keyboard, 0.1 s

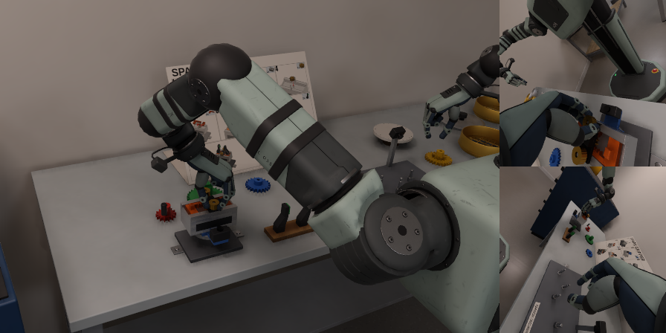R 465 502 1050, 1 100 0, -100 1 -3, 10, tips 12 23 104, 12 56 105, 5 37 62, -8 34 55. L -36 581 841, 0 100 1, -100 0 5, 12, tips 19 -25 104, 21 -50 105, 5 -48 104, -9 -34 50. Base. Camera 1520, 3 51 86, 100 -6 0

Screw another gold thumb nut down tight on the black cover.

L> e4 x11
